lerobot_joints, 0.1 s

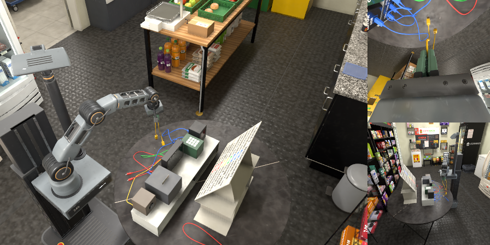R joints -78 41 67 2 63 -71, 175 579 298, 0 15 -99, -51 -85 -13, 3. Torso joints 520. Base. Camera 1055 -322 1535, -42 56 -72, 79 61 1
{"j1.pos": -78.3, "j2.pos": 41.0, "j3.pos": 67.5, "j4.pos": 1.7, "j5.pos": 63.2, "j6.pos": -71.5, "grip.pos": 3, "t1.pos": 519.6, "forward.pos": 0.0, "left.pos": 0.0, "turn_left.pos": 0.0}

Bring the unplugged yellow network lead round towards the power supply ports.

{"j1.pos": -78.6, "j2.pos": 39.0, "j3.pos": 72.5, "j4.pos": 1.6, "j5.pos": 60.9, "j6.pos": -72.2, "grip.pos": 0, "t1.pos": 519.6, "forward.pos": 0.0, "left.pos": 0.0, "turn_left.pos": 0.0}
